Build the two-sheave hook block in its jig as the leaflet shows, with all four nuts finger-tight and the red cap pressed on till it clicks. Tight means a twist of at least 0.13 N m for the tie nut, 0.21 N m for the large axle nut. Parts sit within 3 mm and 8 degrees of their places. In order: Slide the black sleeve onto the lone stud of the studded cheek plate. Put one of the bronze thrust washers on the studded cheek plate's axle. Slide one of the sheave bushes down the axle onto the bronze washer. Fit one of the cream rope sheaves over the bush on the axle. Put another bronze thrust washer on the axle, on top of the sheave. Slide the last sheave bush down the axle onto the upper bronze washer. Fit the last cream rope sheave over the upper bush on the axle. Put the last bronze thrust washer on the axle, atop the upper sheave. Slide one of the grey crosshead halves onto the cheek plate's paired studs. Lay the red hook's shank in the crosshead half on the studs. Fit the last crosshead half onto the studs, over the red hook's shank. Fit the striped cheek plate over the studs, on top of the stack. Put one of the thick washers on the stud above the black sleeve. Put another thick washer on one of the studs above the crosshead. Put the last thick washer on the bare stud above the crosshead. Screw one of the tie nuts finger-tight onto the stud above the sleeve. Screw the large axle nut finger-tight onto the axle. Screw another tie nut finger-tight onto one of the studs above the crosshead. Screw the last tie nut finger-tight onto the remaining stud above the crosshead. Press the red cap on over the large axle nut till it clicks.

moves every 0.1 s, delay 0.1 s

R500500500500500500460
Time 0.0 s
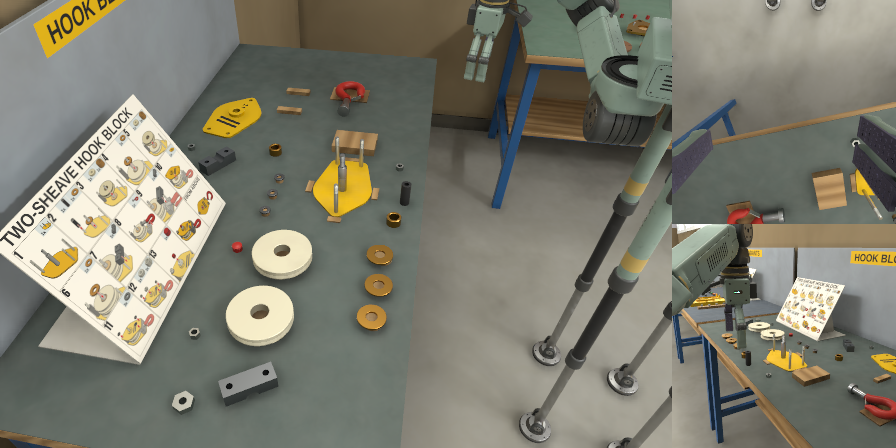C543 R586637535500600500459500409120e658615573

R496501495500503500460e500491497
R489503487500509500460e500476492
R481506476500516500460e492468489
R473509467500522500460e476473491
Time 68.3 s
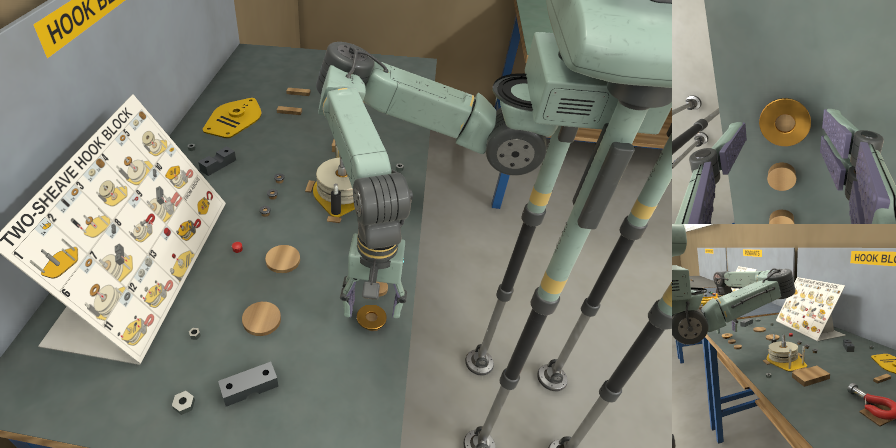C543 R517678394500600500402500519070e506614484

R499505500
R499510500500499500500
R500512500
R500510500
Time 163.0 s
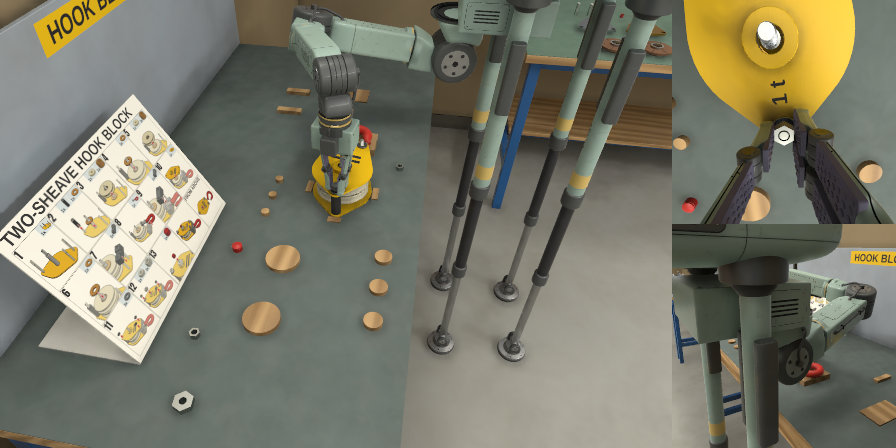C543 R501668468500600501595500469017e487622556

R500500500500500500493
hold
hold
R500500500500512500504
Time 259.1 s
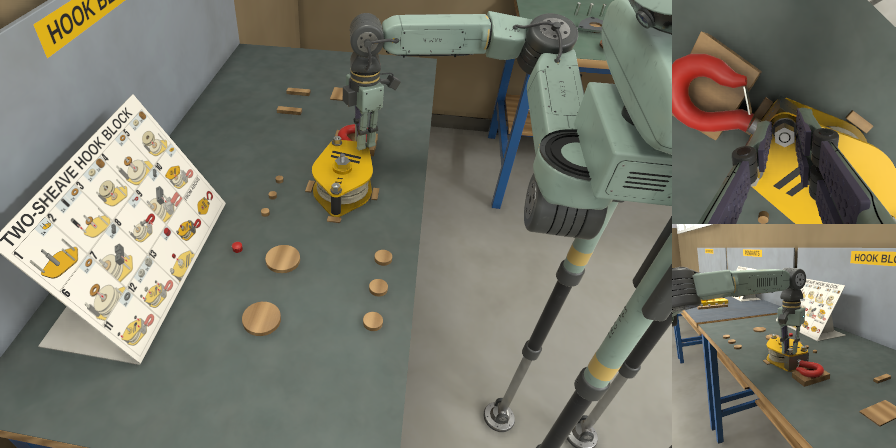C543 R517668510500600500543500410026e607610503

R500500500500456500500
R500500500500448500500e499517506
R500500500500448500500
R500501500500446500500
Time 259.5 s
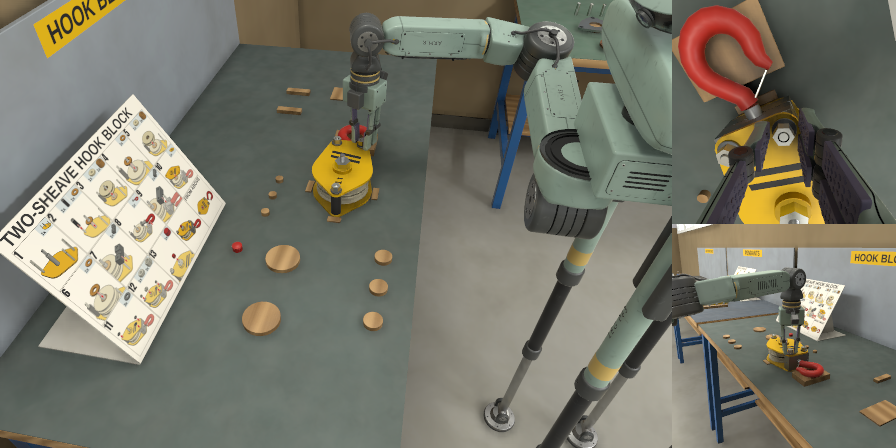C543 R517668510500600500588500452027e607614505

R500500500500447500500
R500500499500447500500
R499500500500448500500
R500500500501447500500
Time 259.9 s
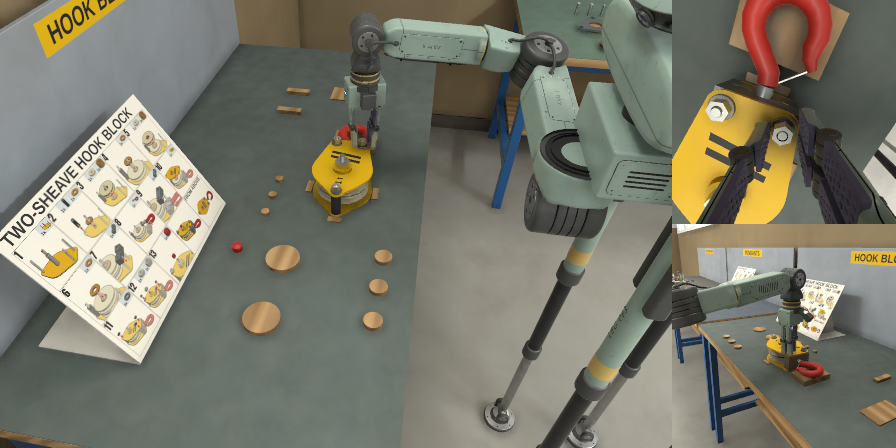C543 R517668510500600500596500528027e606620506

R500500500500446500500e499504501
R500500500500446500500e501497499
R500500500500447500500
R500500500500447500500
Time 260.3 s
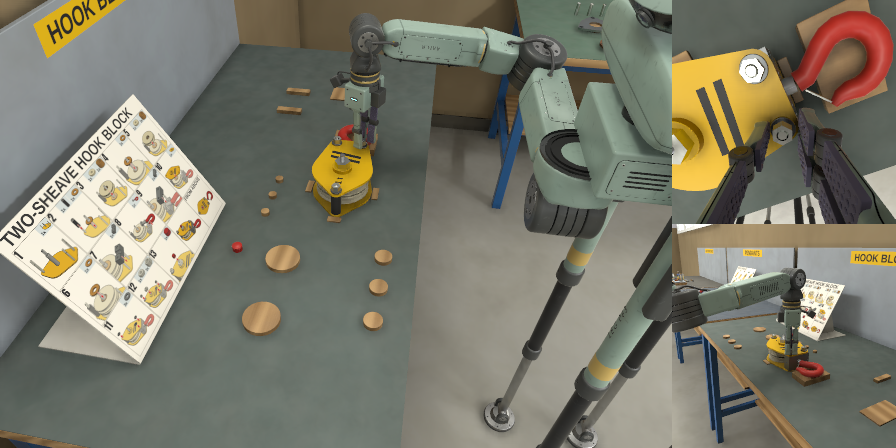C543 R517668510500600500549500587027e606621507

R500500500500446500500e501500500
R500500500500447500500e501495499
R500500500500446500500
R500500500500447500500
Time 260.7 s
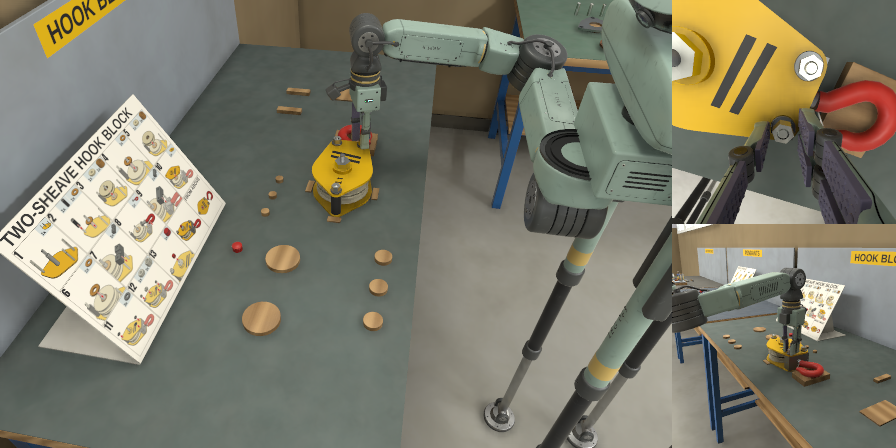C543 R517668510500600500472500596027e606621507

R500500500500448500500e499500500
R500500499500447500500e502492498
R500500500500446500500
R500500500500446500500
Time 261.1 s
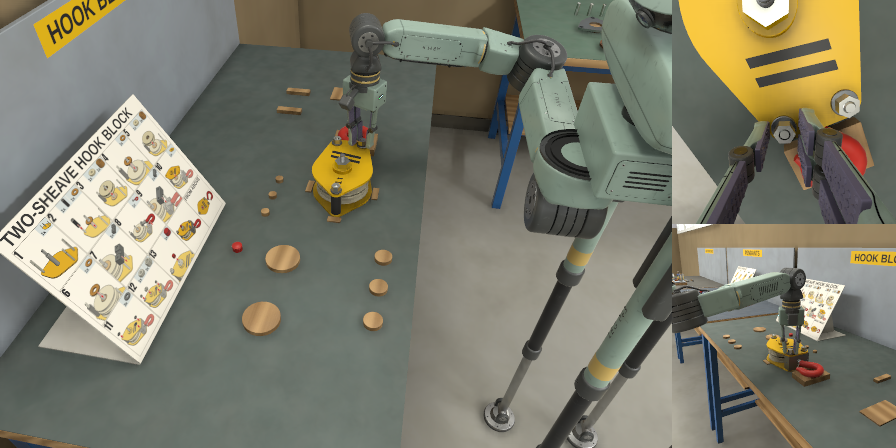C543 R517668510500600500413500550027e606622507

R500500500500447500500e501496499
R500500500500446500500
R500500500500447500500
R499500500500447500500e499504501
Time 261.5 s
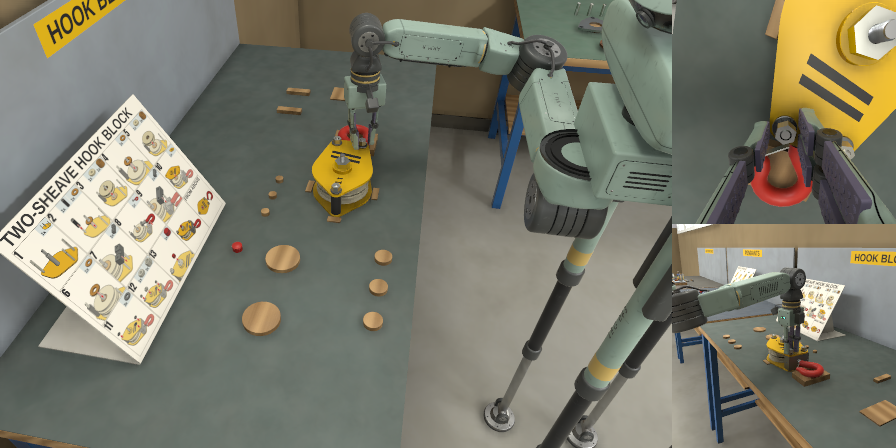C543 R517668510500600500403500474027e606622507

R500500500500448500484e501492498
R501500500500458500500
R501500500500472500500
R499500500500486500500
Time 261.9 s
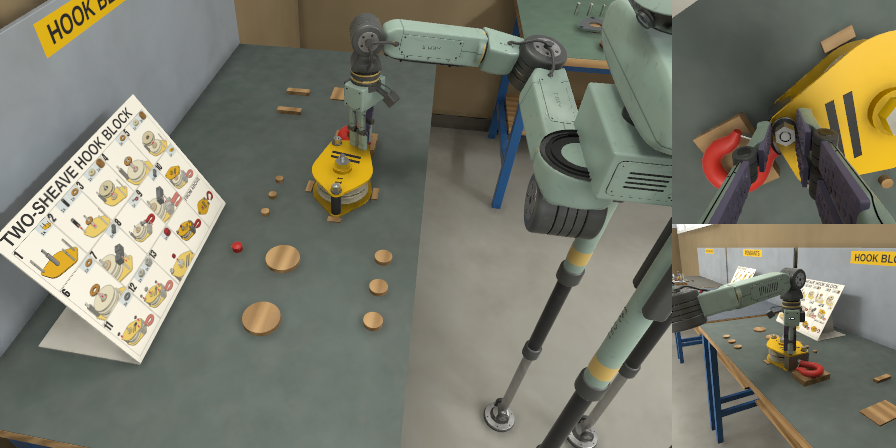C543 R517668510500600499440499420019e606621507

R500500501
hold
R500500501500500500493
R500500501500500500504
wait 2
R500500501501513500500
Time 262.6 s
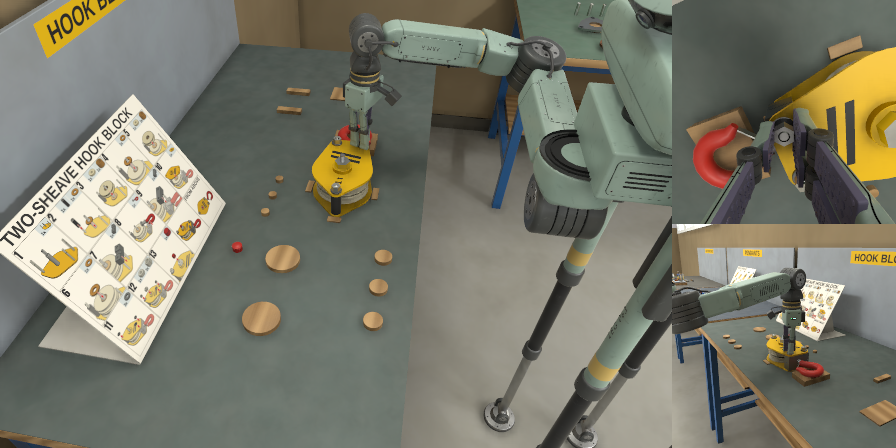C543 R517668510500600499447499415016e606622507

R500500501501528500500
R500500501500542500500
R500500501500552500500e502485496
R500500501500556500500
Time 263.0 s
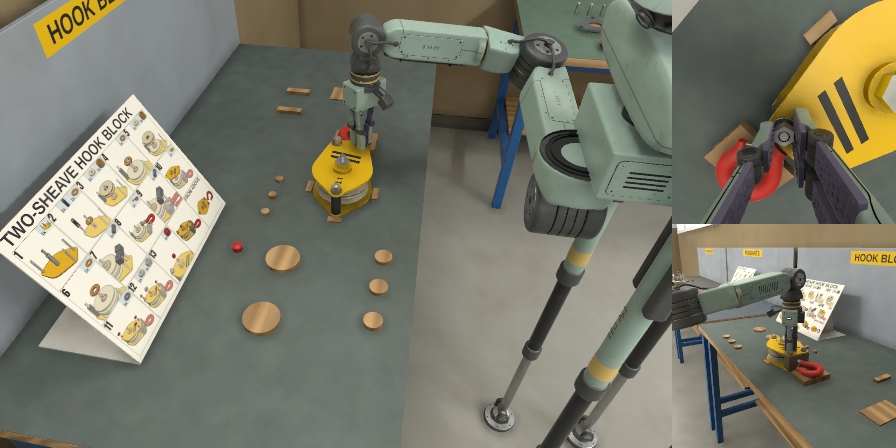C543 R517668510500600499416500446016e606620506

R500500501500558500500
R501500501500557500500
R501500502501559500500
R501500502501559500500
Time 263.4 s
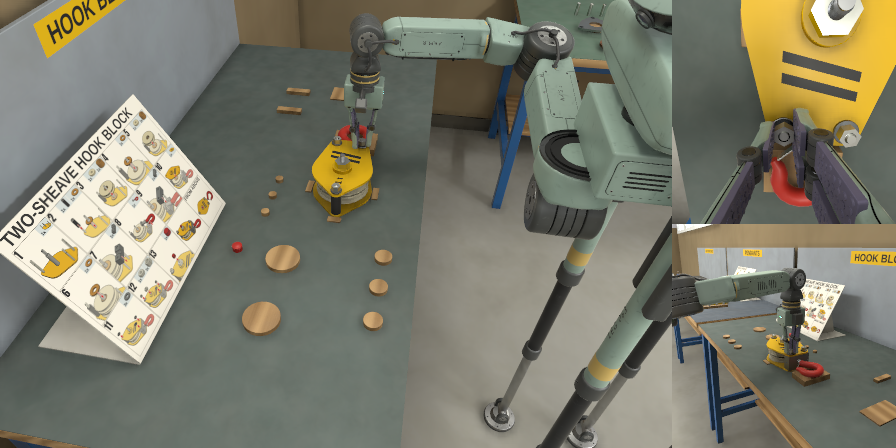C543 R517668510499600499403500525016e607614504

R501500501500558500500e499496499
R501500501500557500500
R501500501500557500500e500495498
R501500501500558499500e500502501
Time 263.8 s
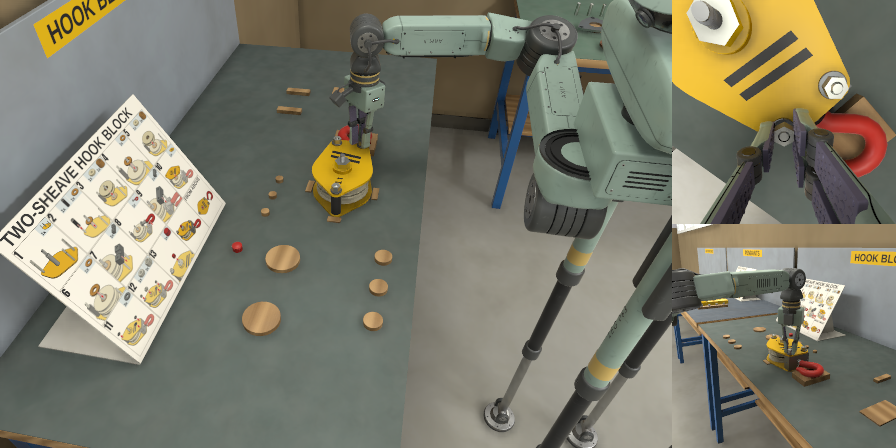C543 R517668510499600500454500589016e607611503

R502500501500557499500
R502500501500558499500e500503501
R502500501500558500500e500502500
R502500501500558500500e500498499
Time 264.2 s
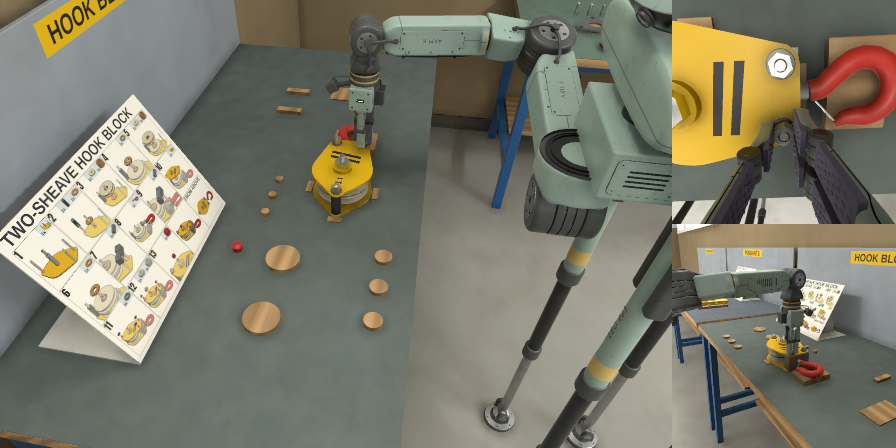C543 R517668510500600500535500594016e607611503

R502500500500557499500e500502501
R502500500500558499500
R501500500500558499500e499499500
R501500500500559499500e500500500
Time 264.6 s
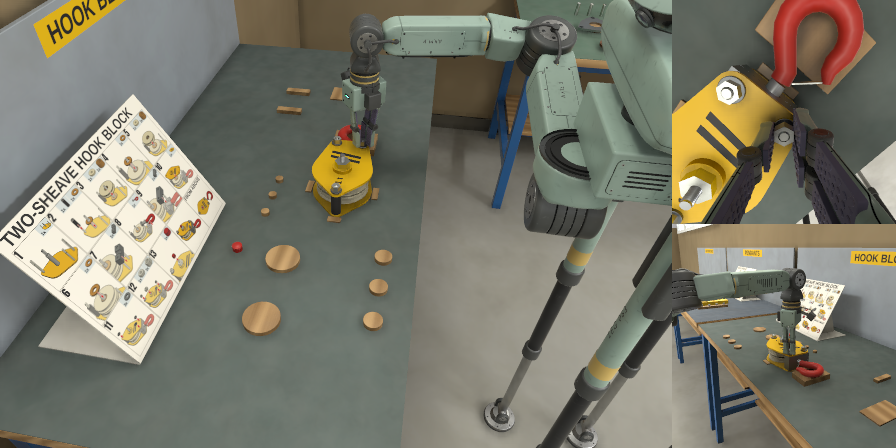C543 R517668510500600500592500539016e607611503

R501500500500559500500
R501500500500557500500e500501500
R501500500500557500500e500502501
R501500500500556500500
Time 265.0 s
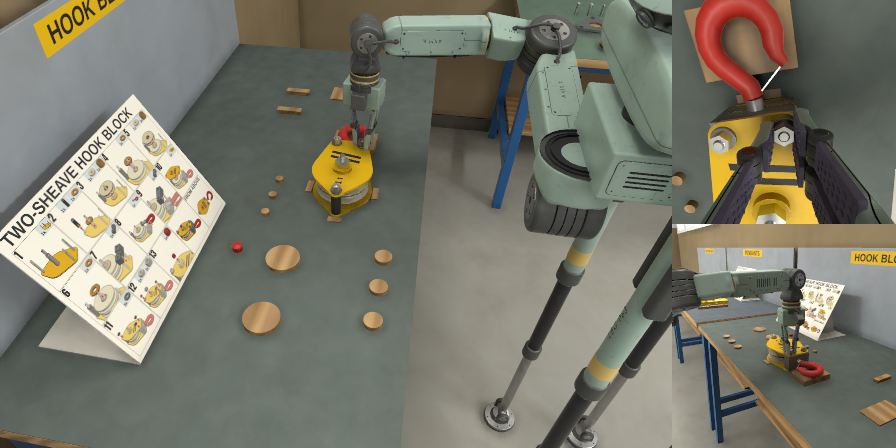C543 R517668510500600500590500456016e607610503

R501500500500553500500
R500500500500539500500
R500500500499522500515
R500500500500507500510
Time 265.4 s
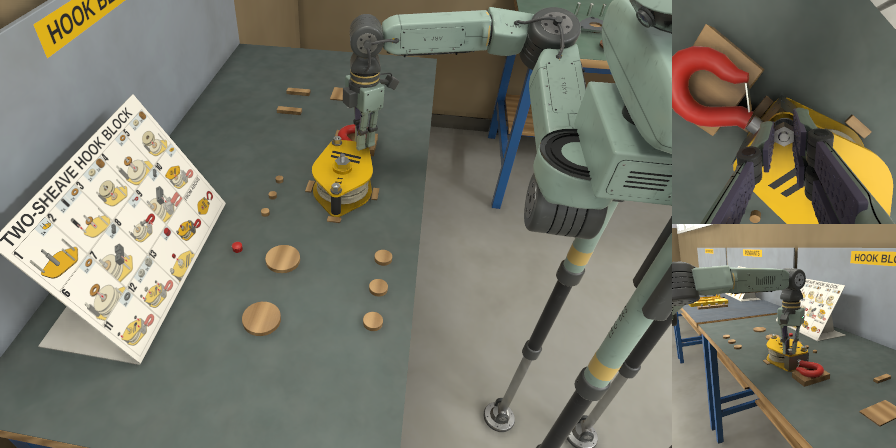C543 R517668510500600500544500410016e607606502

R500500500500493500500
R500500500500473500500
R500500500500456500500
R500500500500447500500e499518507
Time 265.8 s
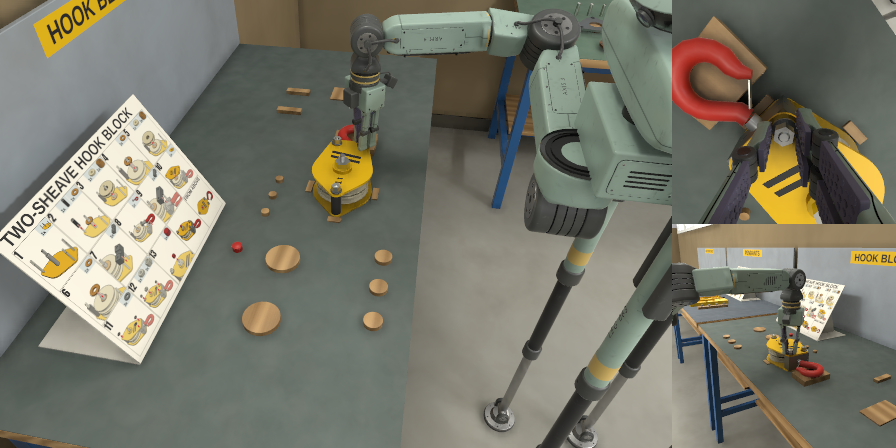C543 R517668510500600500562500422025e607607502

R500500500500446499500
R500500500500447500500
R500500500500447500500
R500500500500446500500
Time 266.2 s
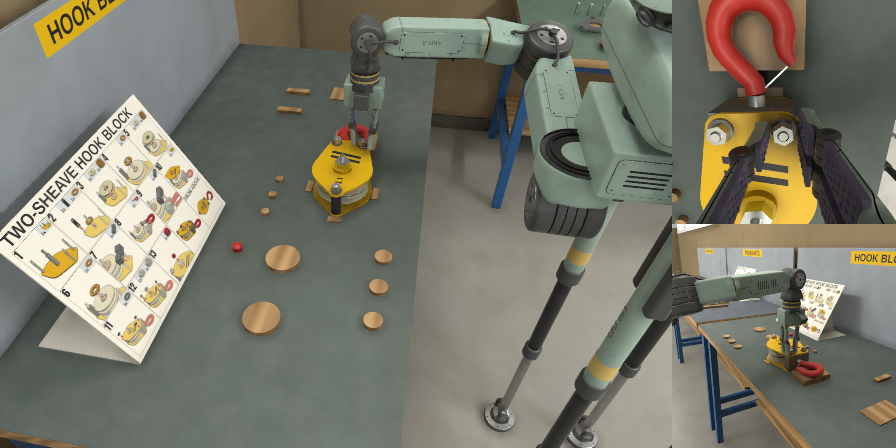C543 R517668510500600500599500489026e607614504

R500500500500446500500
R500500500500446500500
R500501500500448500500
R500500500500448500500
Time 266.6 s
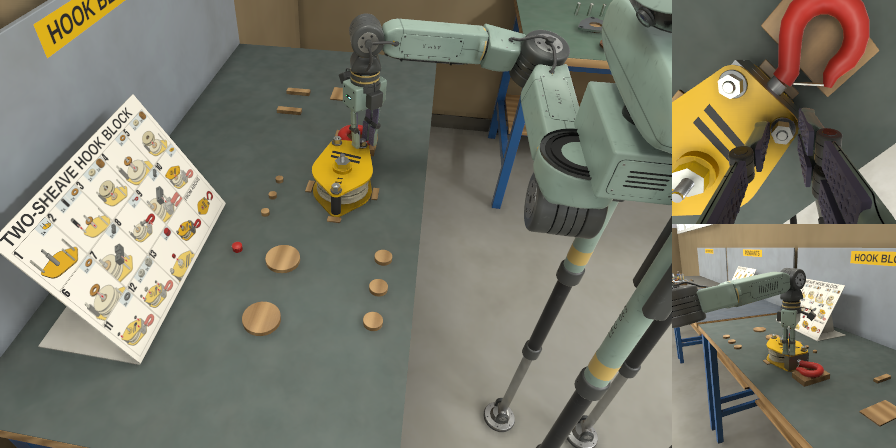C543 R517668510500600500578500563026e607619506

R500500500500447500500
R500500500500445500500e500501500
R500500500500447500500
R500500500500446500500
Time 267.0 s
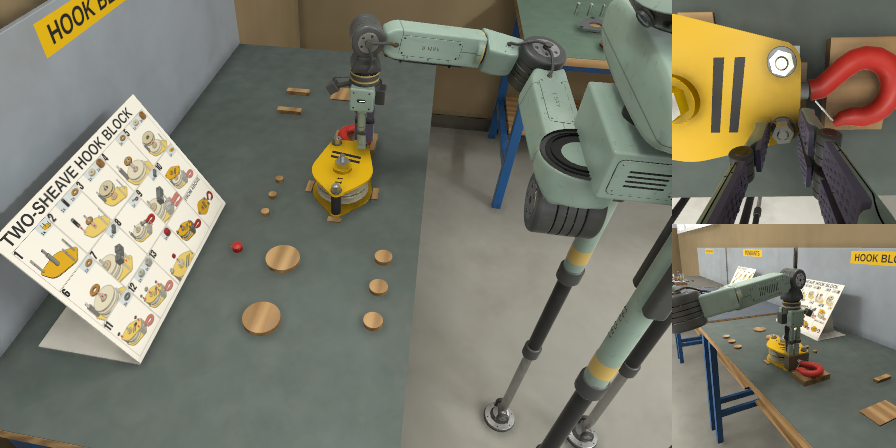C543 R517668510500600500510500599026e606622507

R499500500500447500500e500505501
R500501500500447500500e502492498
R500500500500448500500
R500499500500446500500
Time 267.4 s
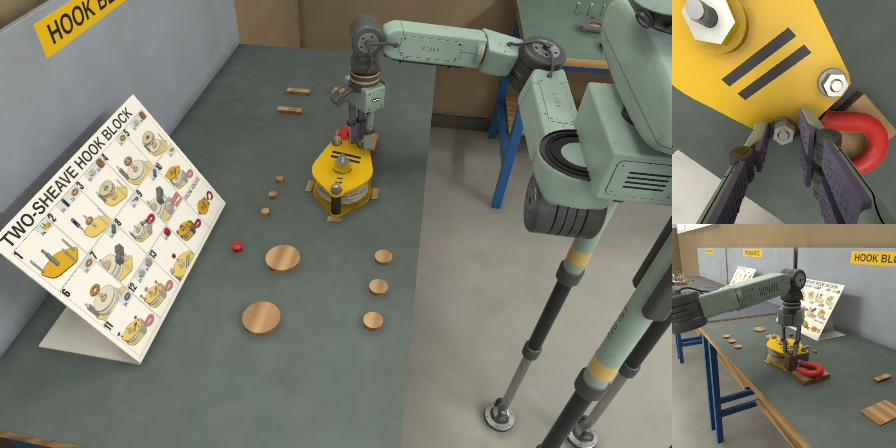C543 R517668510500600500438500578026e606622507

R500500500500446500500
R500501500500446500500e501495499
R500500500500447500500
R500499500500447500500
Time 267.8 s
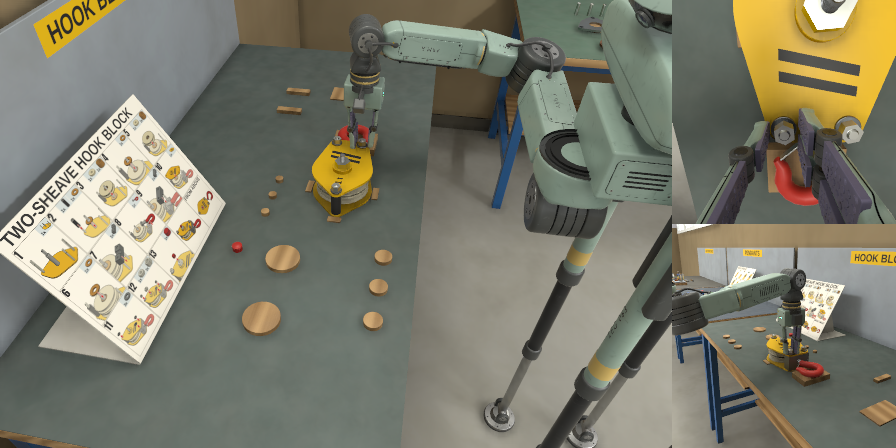C543 R517668510500600500401500511026e606623507

R500500500500447500500e499504501
R500501500500447500500e501492498
R500500500500448500485
R500500500500459500500
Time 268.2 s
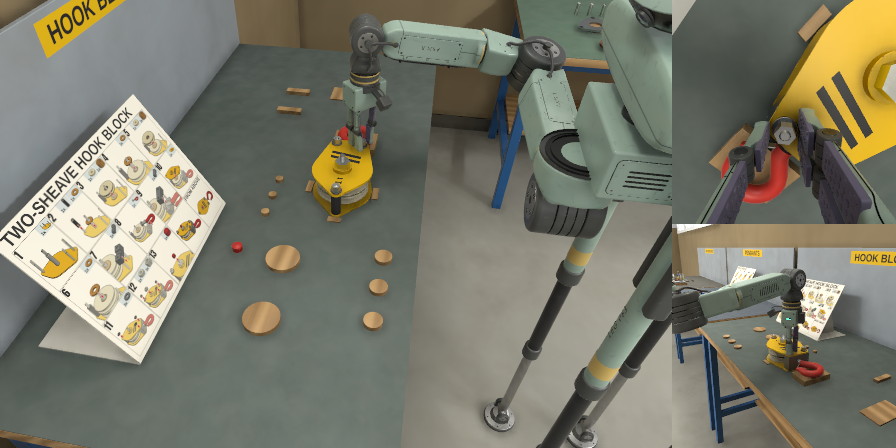C543 R517668510500600500421500438026e606622507

R500500500500471500500
R500500500500484500500
hold
hold
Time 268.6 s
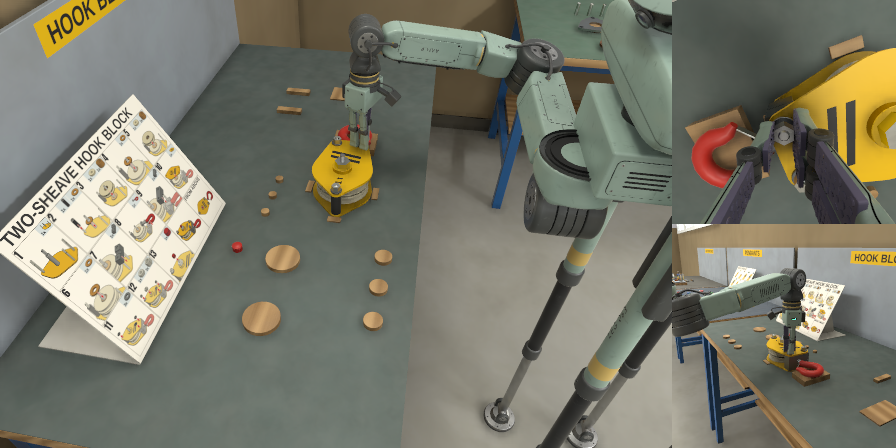C543 R517668510500600500449500414017e606624507

R501500500500501500493
R501500500500503500500
R501500501500514500500
R501500501500529500500
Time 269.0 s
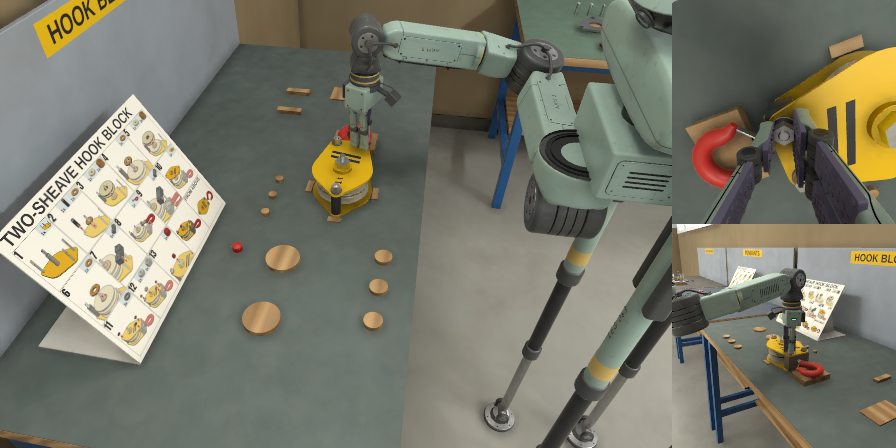C543 R517668510500600500448499415016e606624507

R501500501500544500500
R501500500500552499500e503484496
R501500500500556499500
R501500501500558500500
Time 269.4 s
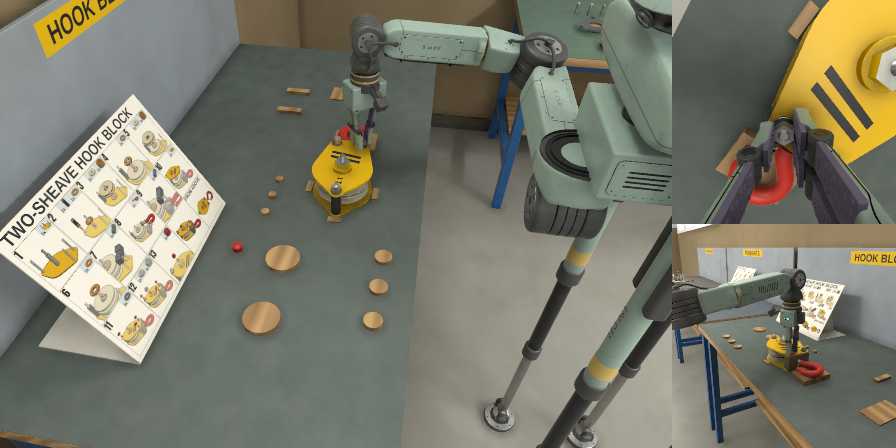C543 R517668510500600500407500464016e606620506

R501500501500558500500
R501500501500559500500
R501500501500557500500
R501500501500557500500
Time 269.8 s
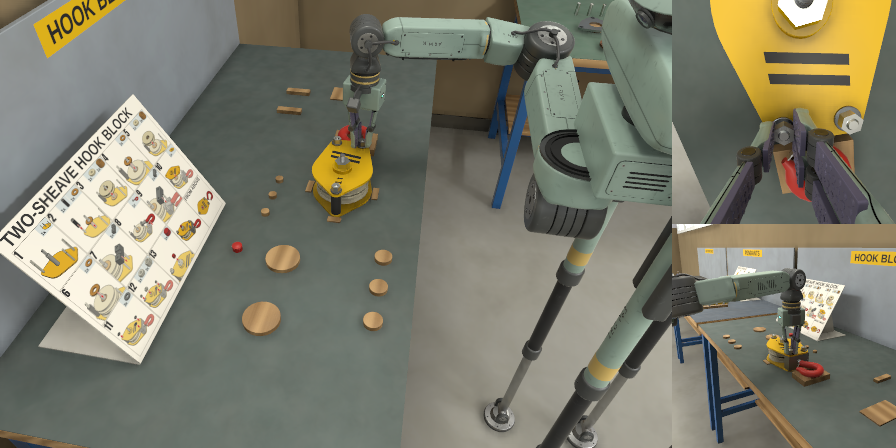C543 R517668510500600500411500545016e607614504

R501500501500559500500e500496499
R501500501500558500500e500499500
R501500501500559500500e500497499
R501500501500557499500e499501500
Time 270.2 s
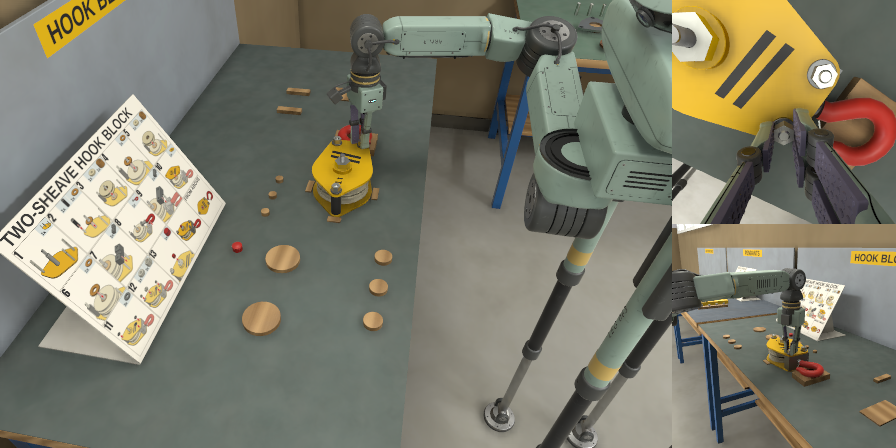C543 R517668510499600500474500596016e607611504

R501500501500558499500
R501500501500558500500e500500500
R501500501501558500500e500502501
R501500501500558500500
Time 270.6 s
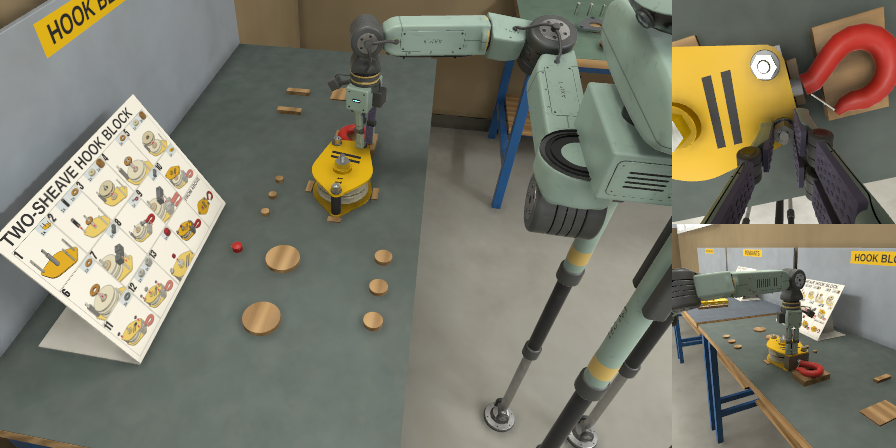C543 R517668510500600500553500585016e607610503

R501500501500558500500e499500500
R501500501500556499500e499502501
R501500501500553500500
R501500501500544500500e500503501
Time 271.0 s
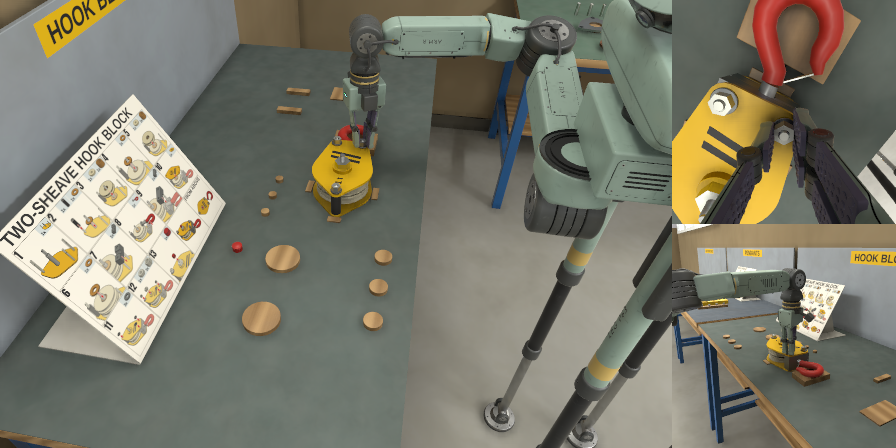C543 R517668510500600500598500519016e607611503

R501501501500533500500
R501501501500522499500e500503501
R501501501500516499500
R501501501500515500500
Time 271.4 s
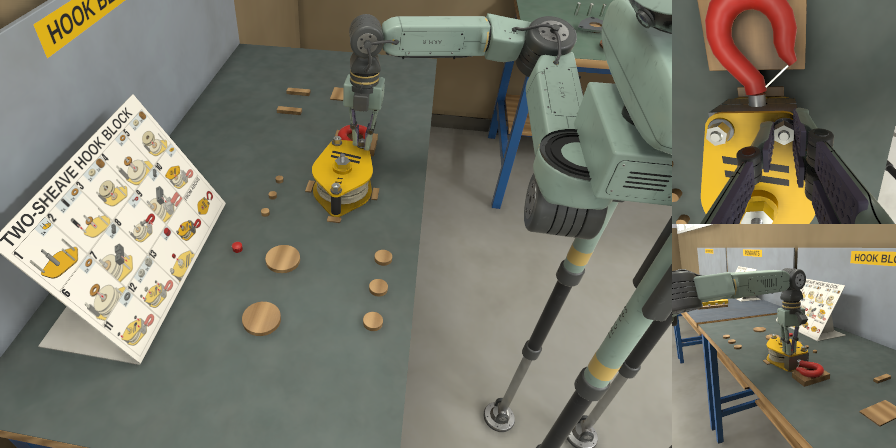C543 R517668510500600500597500477016e607611504

R501501501500516500500
R501501501500514499500
R501501501500509499500
hold
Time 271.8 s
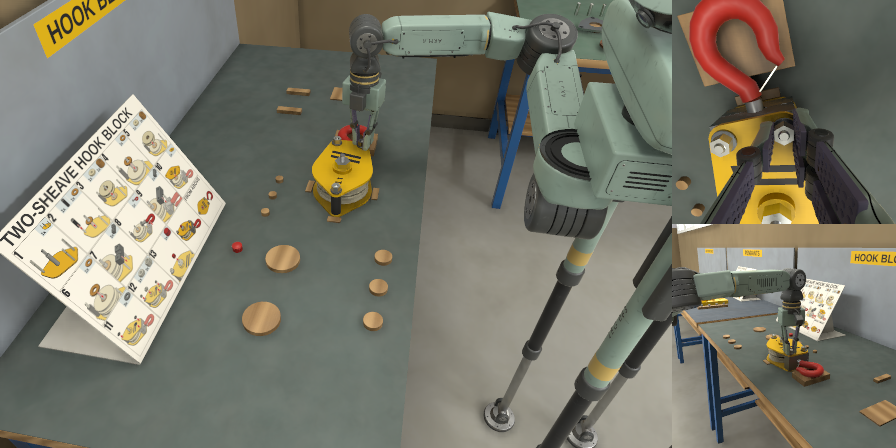C543 R517668510500600500591500459017e607610503

hold
R501501501500501500514
R501501501500501500512
hold
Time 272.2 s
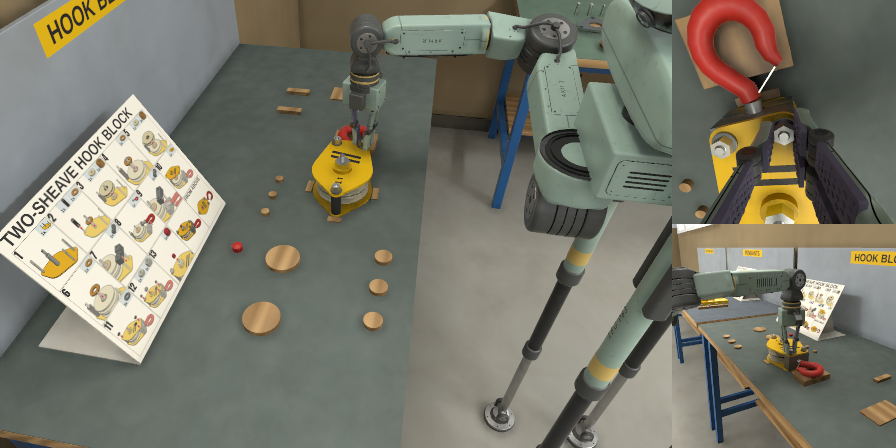C543 R517668510500600500590500457019e607610503

hold
hold
hold
hold
R499487499500499500500
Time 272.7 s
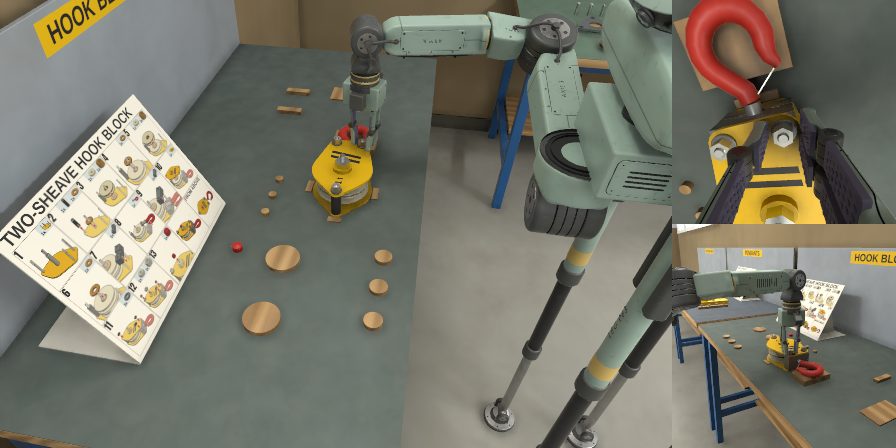C543 R517669510500600500590500457029e607610503

R498476499500495500512
R492477498501482500500
R486488496500469500500
R482496495500461500500
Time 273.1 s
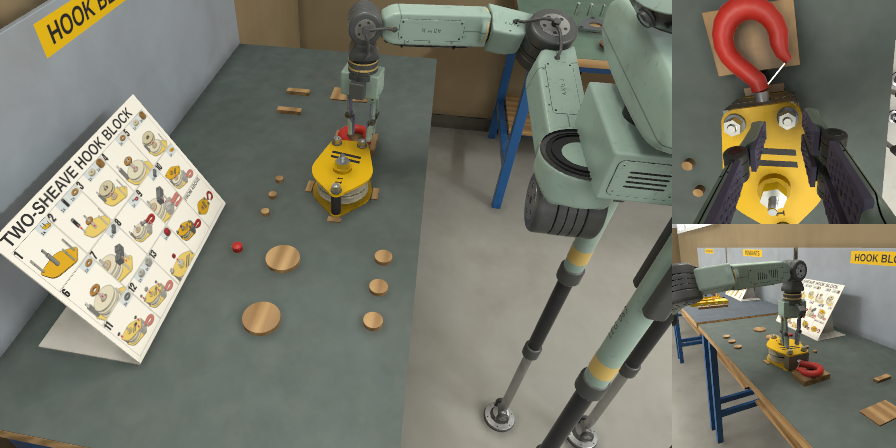C543 R515661510500600500596500473037e605607502

R481501494500457500500
R481502494500457500500
R481503494500457500500
R481503495500457500500
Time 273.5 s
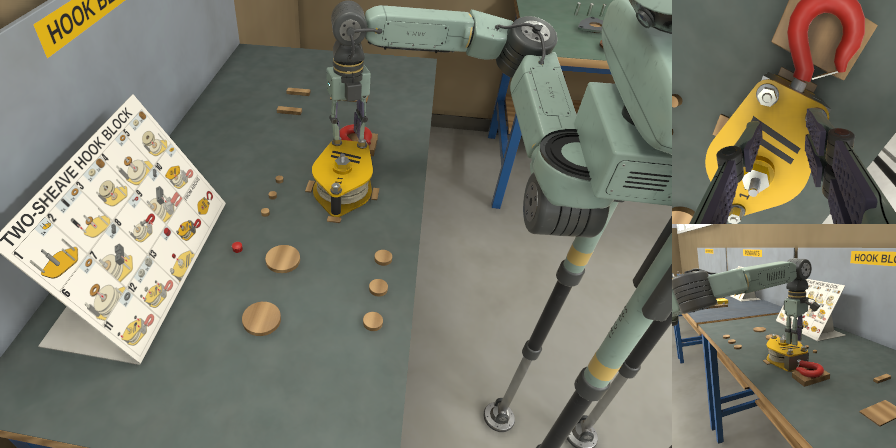C543 R507661507500600500594500534041e597611504

R481503494501457500500
R479502491500456500500
R477503486500456501500
R475505479500458501500
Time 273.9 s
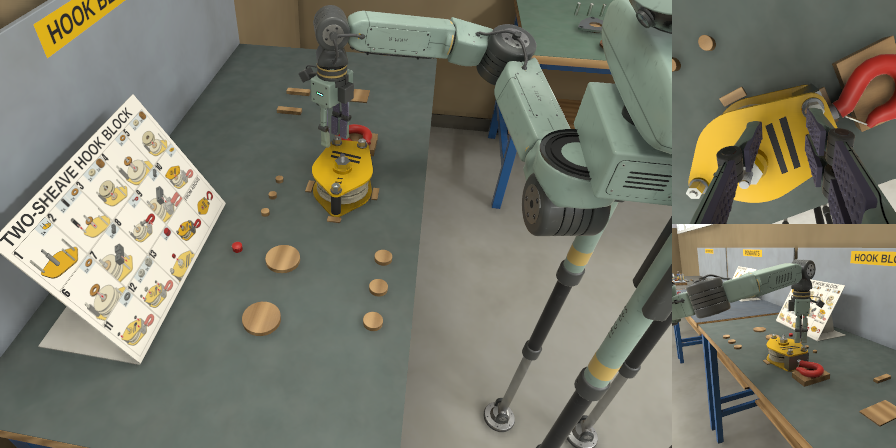C543 R498662504500600500556500583041e588616505

R472505472500457500500
R469506464500459500500
R468507459500463500500
R468507456500465501500
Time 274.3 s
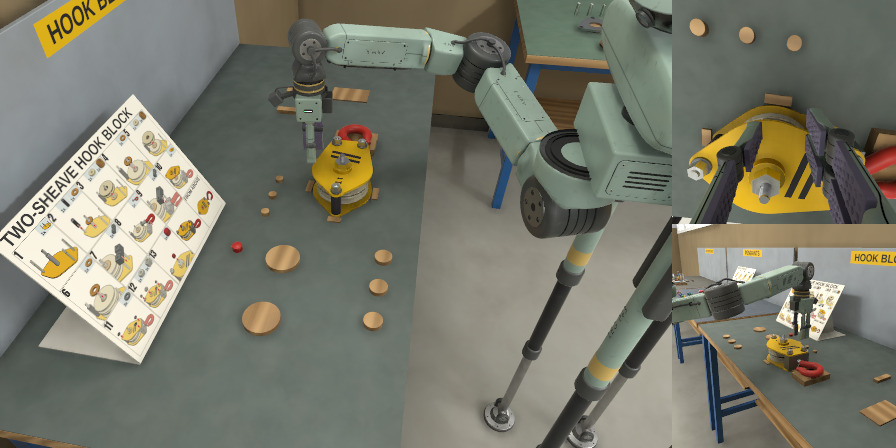C543 R488664493500600500505500600041e576619504

R468507455500465501500
R469507456500466500500
R468508455500466500500
R469508456500467501500
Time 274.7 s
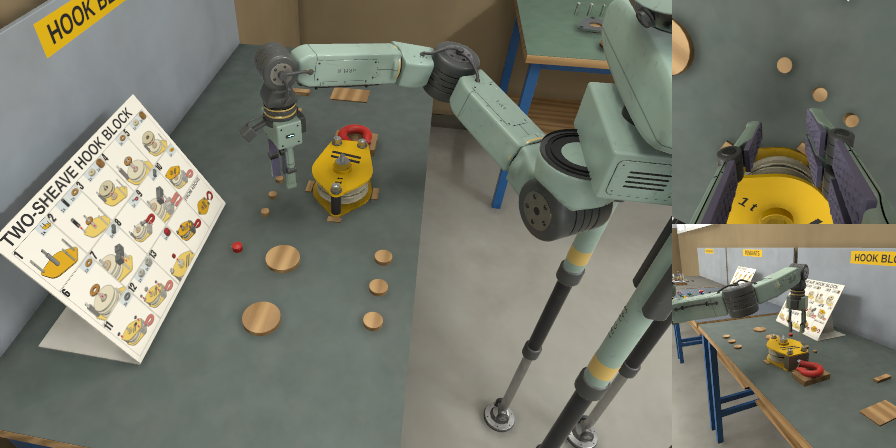C543 R473667472501600500449500586041e560621498

R469507457500467501500
R469506456500466500500
R468507455500466500500
R470509459500469501500
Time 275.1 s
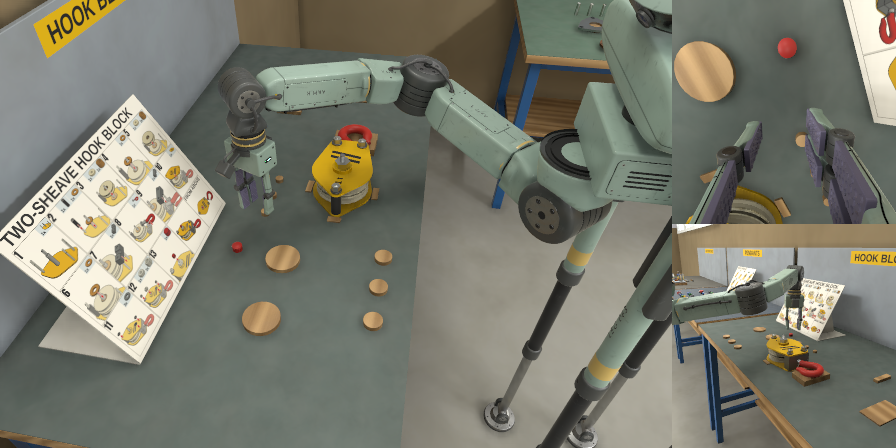C543 R459670453501600500414501551041e543624489

R475510465500473501500
R484514477500482501500
R492516489500491501500
R497512497
